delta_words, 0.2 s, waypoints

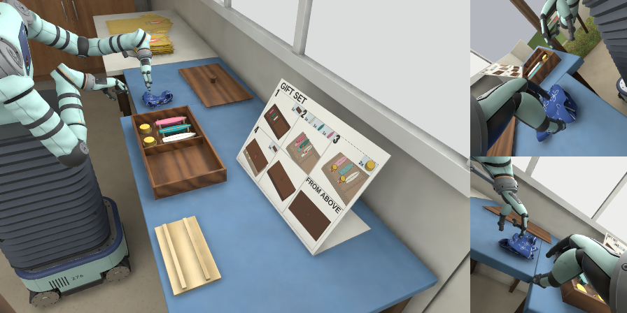R -435 590 1125, 30 88 37, 91 -38 18, 26, tips 12 13 105, 13 66 105, 5 37 62. L -365 624 1274, 5 99 -14, -36 15 92, 32, tips 13 -9 105, 13 -70 105, 6 -37 62. Base. Camera 677, 1 62 79, 100 -2 0

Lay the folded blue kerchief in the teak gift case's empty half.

R right 0 tipaway 0 close 1t500500500i500500500m500500500 L right 1 down 18 away 2 tipnear 1 cw 1 open 1t500501500i500500500m500500500 B500500500
